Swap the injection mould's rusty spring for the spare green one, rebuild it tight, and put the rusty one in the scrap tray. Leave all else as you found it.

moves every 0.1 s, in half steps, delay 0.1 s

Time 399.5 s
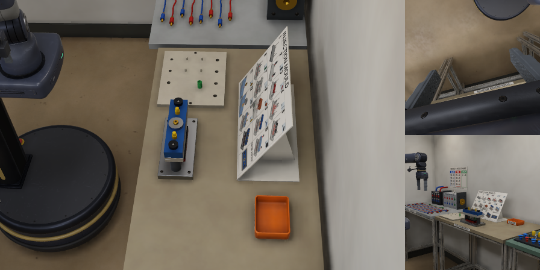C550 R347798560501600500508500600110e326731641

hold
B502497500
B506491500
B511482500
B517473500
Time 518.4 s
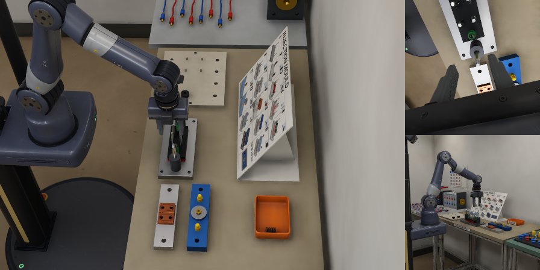C550 R465839536500600501600500494053e396737559

R488500392
R488500395
R488500395
R490508396
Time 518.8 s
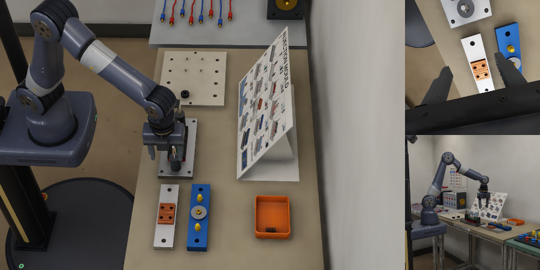C550 R462839509501600501600500494068e399740547

R491522400
R493548420
R494578452
R497594479
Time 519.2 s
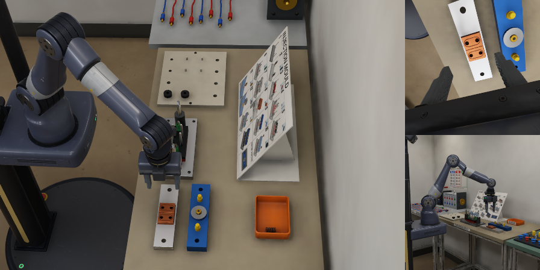C550 R461846493500600501600500494068e403744539

R497596494
R499584501
R499568501
R499544501
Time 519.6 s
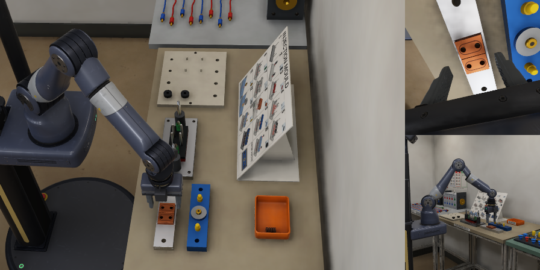C550 R461868491500600501600500494068e411753530

R499518501
hold
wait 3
R500498503
hold
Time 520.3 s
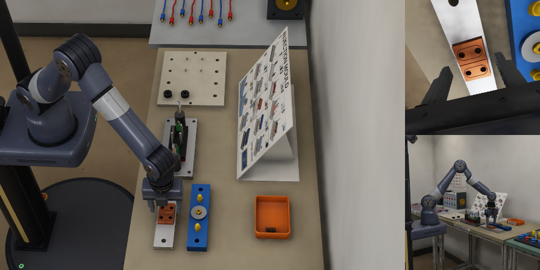C550 R461870491500600501600500494068e412754530

hold
hold
R499512499
R499526499
R499532499
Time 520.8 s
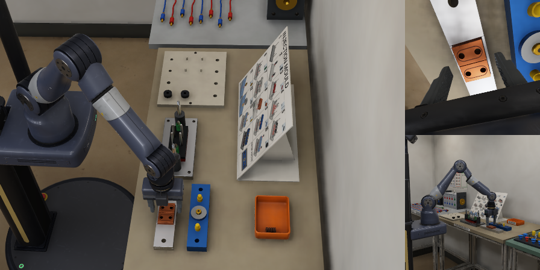C550 R461871491500600501600500494068e413754530

R499532499
R499528501
R499522501
R499512501
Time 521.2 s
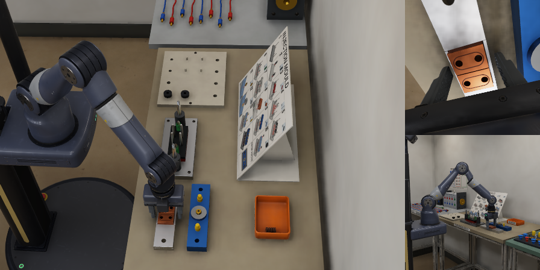C550 R461879491500600501600500494068e416759527

hold
hold
R500498500500500500477
hold
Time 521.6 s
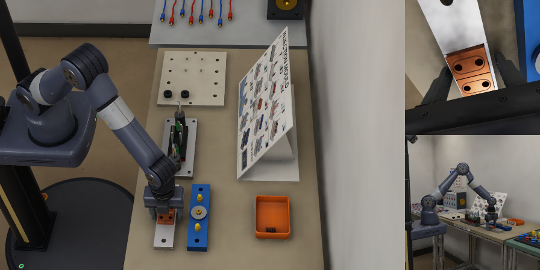C550 R461880491500600501600500494068e416759527

hold
hold
hold
hold
R499486501
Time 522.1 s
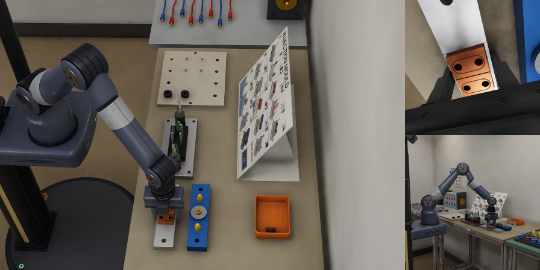C550 R461880491500600501600500494056e416759527

R499470501
R500446500
R499430499
R499408499
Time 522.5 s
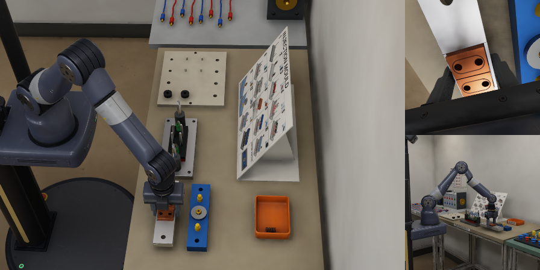C550 R461871491500600501600500494056e413754529

R499396501
R499394511
R502398523
R504410543
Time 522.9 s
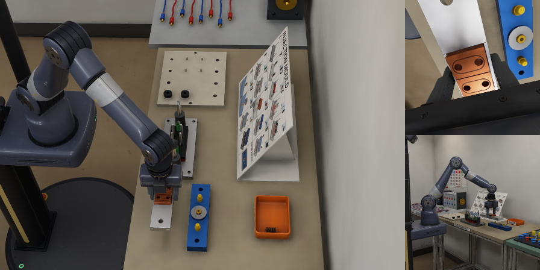C550 R461850494500600501600500494056e405746537

R504424564
R506446581
R508464592
R508482598500500500500
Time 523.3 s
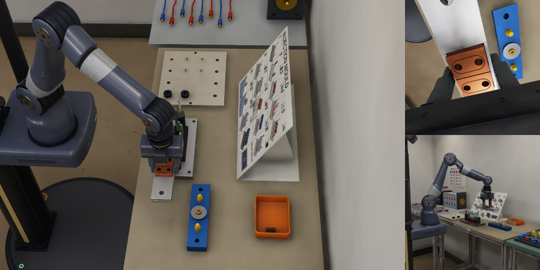C550 R462839510500600501600500494056e399740548

R509490600
R509492600
R509494600
R509494600
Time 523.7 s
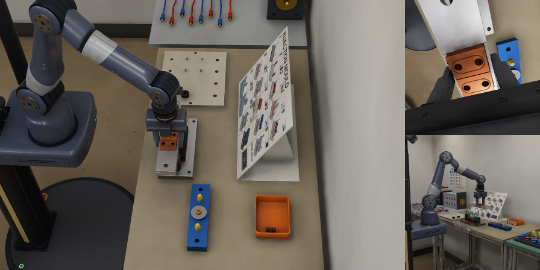C550 R464838529500600500600500494056e396737555

R508494598
R509498597
R508506590
R506520560
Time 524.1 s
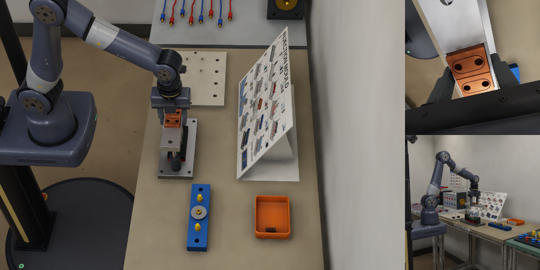C550 R467839553500600500600500494056e396736564

R502528526
R500518506
hold
R496494498
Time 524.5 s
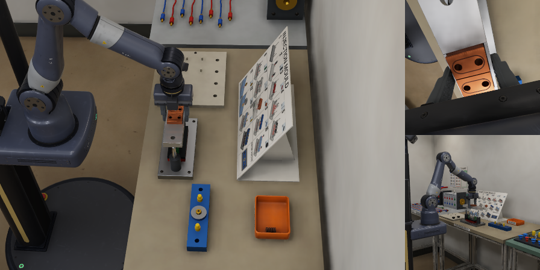C550 R467844557500600501600500494056e398737564

hold
hold
R499498499
R499502499
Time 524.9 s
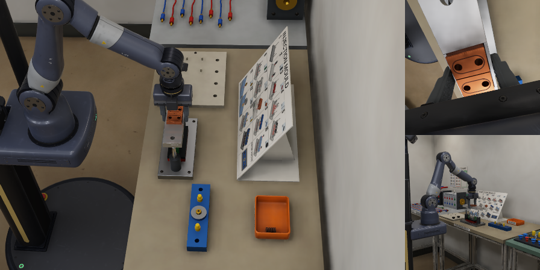C550 R467844557500600501600500494056e398737564

R497504500
R497504500
R497504500
R499504499
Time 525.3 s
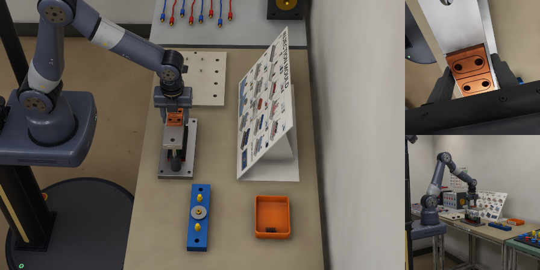C550 R467847557500600501600500494056e399738564

R499504499
R499502499
R497502500
R497504500
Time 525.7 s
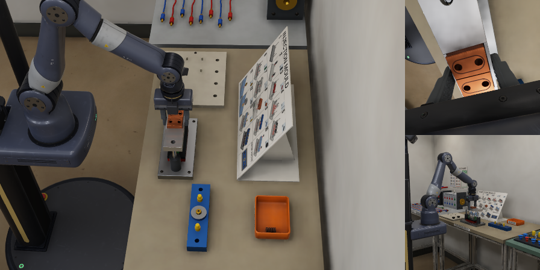C550 R467849556500600501600500494056e401738564

R497504500
R499504499
R499504499
R499504501
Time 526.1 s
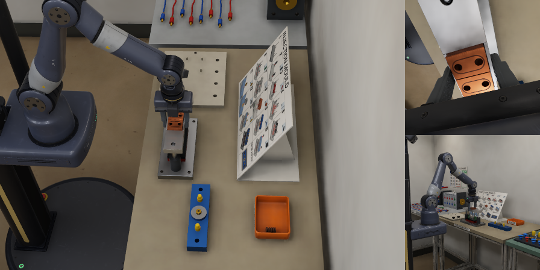C550 R467851556500600501600500494056e402739564

R499502501
R497504500
R497504500
R499504501
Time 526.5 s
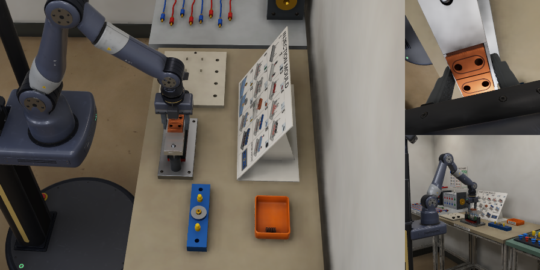C550 R467854556500600501600500494056e404740563

R499504501
R499504501
R499504501
R499504501
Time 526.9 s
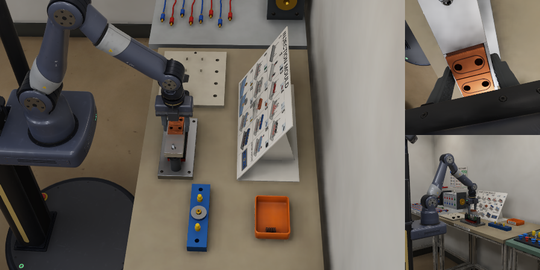C550 R467856556500600501600500494056e405740563

R499502501
R499502501
R497504500
R497506500
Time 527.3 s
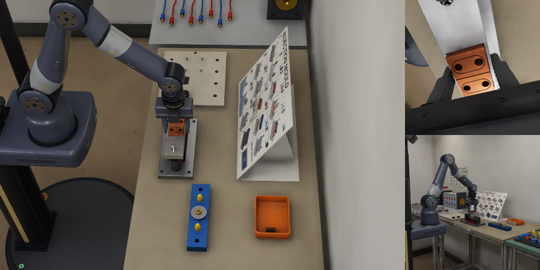C550 R467858556500600501600500494056e406741563

R499504501
R499502501
R499502501
R497504503
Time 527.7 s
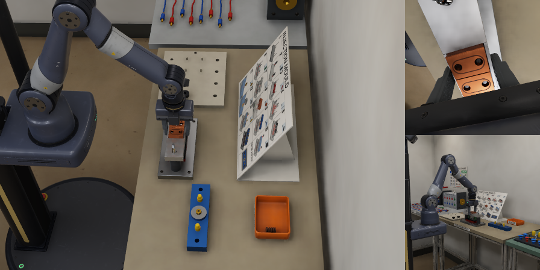C550 R467860556500600500600500494056e408742563

hold
hold
R497494500
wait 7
R499492499500500500511
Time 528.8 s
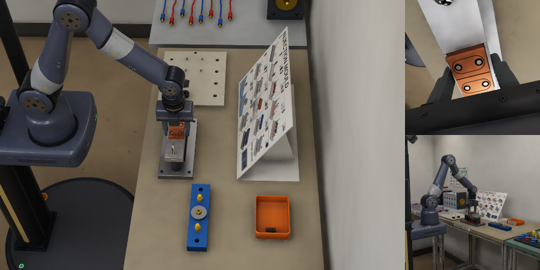C550 R467861556500600501600500494056e408742563

R499498499
R497504500
hold
hold
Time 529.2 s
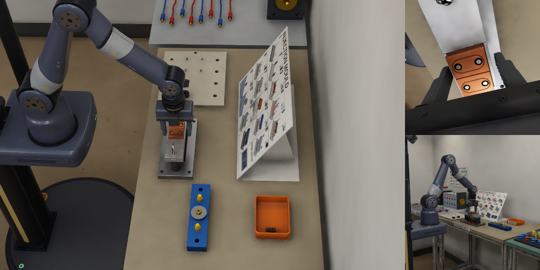C550 R467861556500600501600500494067e409742563

R497484500
R497462500
R500438494
R502418485
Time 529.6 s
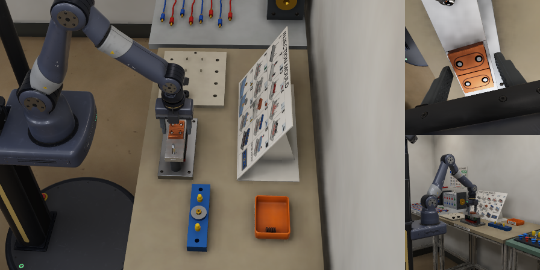C550 R467856556500600501600500494067e404740563

R509424459
R516450429
R523478409
R525494399
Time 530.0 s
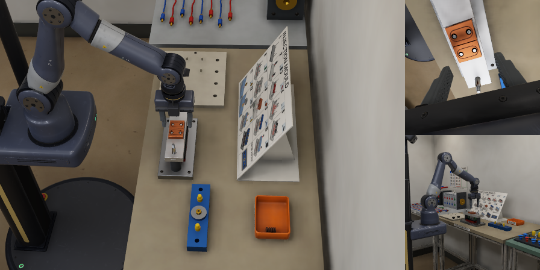C550 R470842545500600501600500494067e401739559

R525500399
R525500399
R523500401
R523500401
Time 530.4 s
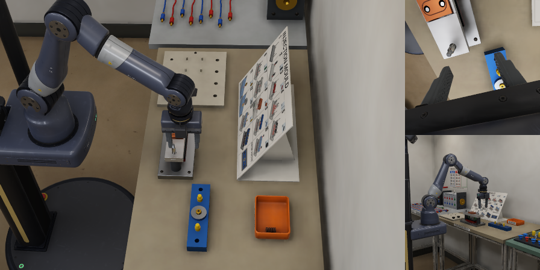C550 R476842523500600501600500494067e408744549

R523502401
R523510401
R521528410
R521552422
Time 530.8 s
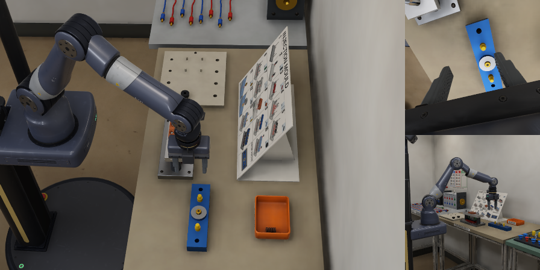C550 R481844502500600501600500494067e415752538

R514574441
R507590466
R501582486
R500562497
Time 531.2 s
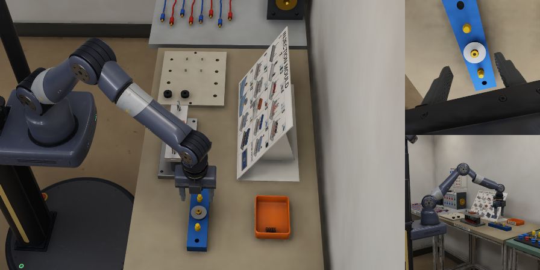C550 R484858491500600501600500494067e421761531

R499536501
R497514503
hold
R499498501
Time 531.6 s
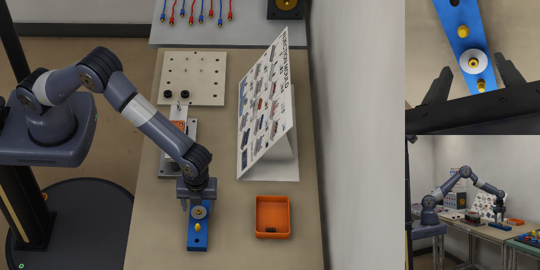C550 R484868490500600501600500494067e424764529

hold
R500508500
R501524499
R501536499
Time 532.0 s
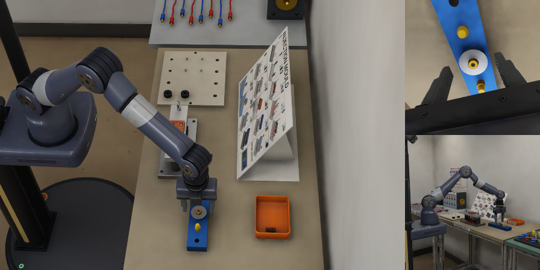C550 R484870490500600501600500494067e425766529

R500540500
R497536500
R497530500
R499518501
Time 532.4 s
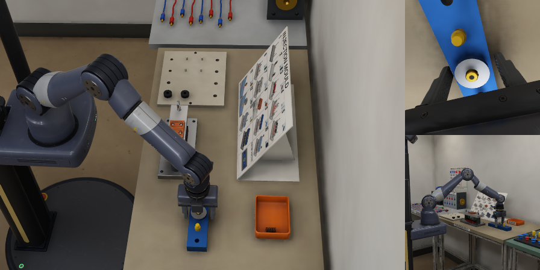C550 R485878490500600501600500494067e427769527

R499506501
hold
R497498500500500500478
hold
hold
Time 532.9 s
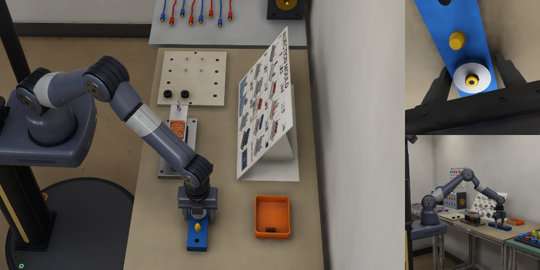C550 R485880490500600501600500494066e428770527

hold
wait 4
R499486501
R499468501
R500444500
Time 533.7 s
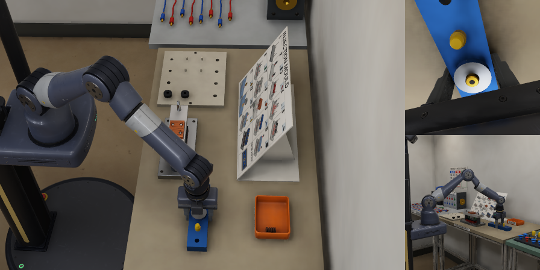C550 R484879490500600501600500494056e427769527

R500426500
R500406500
R497392503
R495390513
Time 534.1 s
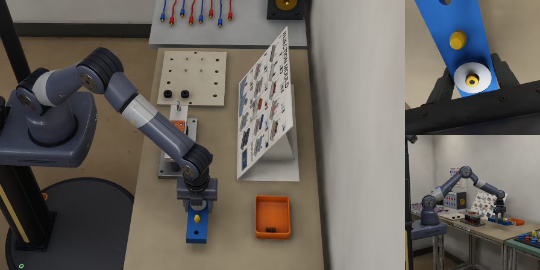C550 R485866490500600501600500494056e424764529

R493398525
R489412548
R481426568
R475448585
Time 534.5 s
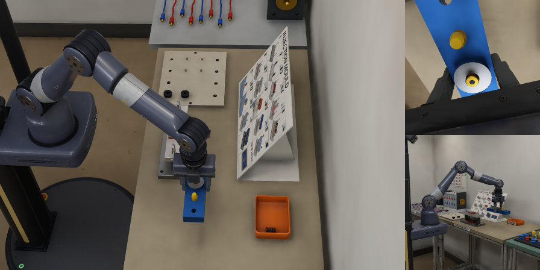C550 R483845496500600501600500494056e416754536

R474470594
R474486596500500500500
R472490601
R473492598
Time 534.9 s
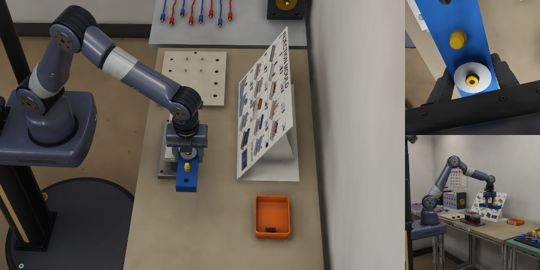C550 R477838518500600500600500494056e406743551

R473494598
R473494598
R471494599
R473496598
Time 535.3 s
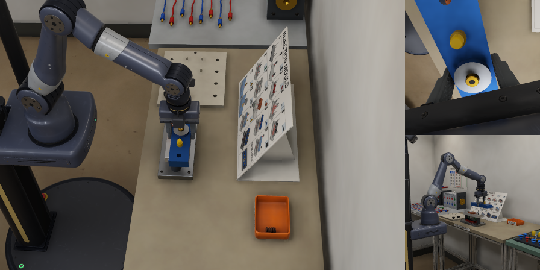C550 R471838540500600500600500494056e399738560

R476504589
R484518560
R490528528
R495518507
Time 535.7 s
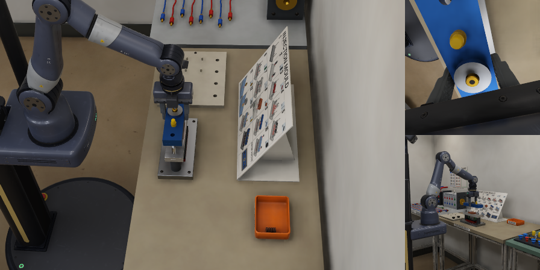C550 R467841556500600500600500494056e397737564

hold
R499494499
hold
hold
hold
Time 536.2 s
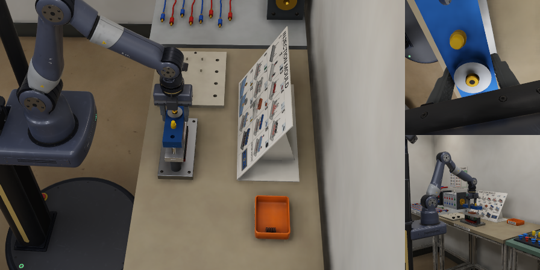C550 R467844557500600501600500494056e398737564

hold
R497494497
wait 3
R497496500
R497500500
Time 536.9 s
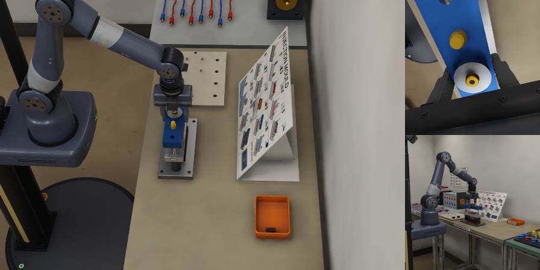C550 R467844556500600501600500494056e398737564

R497504500
R500504500
R500504500
R497504500
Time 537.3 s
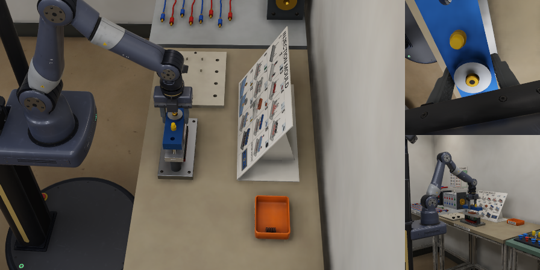C550 R467846556500600501600500494056e399738564

R497504500
R499502499
R499502499
R497504500
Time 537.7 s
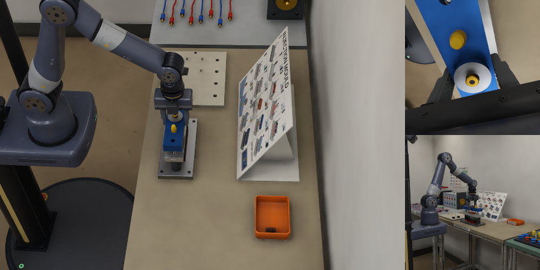C550 R467848556500600501600500494056e400738564

R497504500
R497504500
R499504499
R499504499
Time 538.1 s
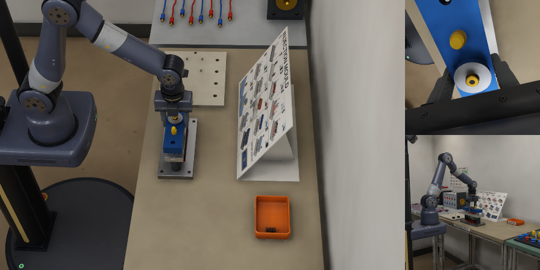C550 R467851556500600501600500494056e402739564

R497504500
R497504500
R497502500
R499502499
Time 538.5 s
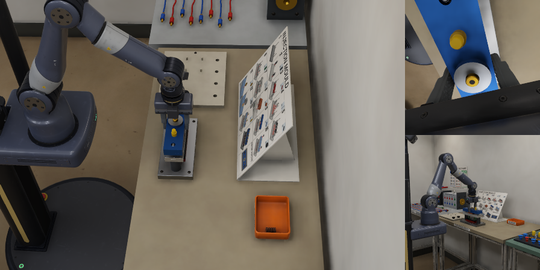C550 R467853556500600501600500494056e403739564

R499504499
R500504500
R499504501
R497504500
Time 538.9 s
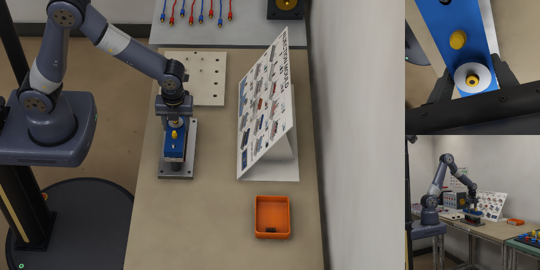C550 R467856556500600501600500494056e405740563

hold
R497500500
hold
hold
R499494499
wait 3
R500500500500500500511
hold
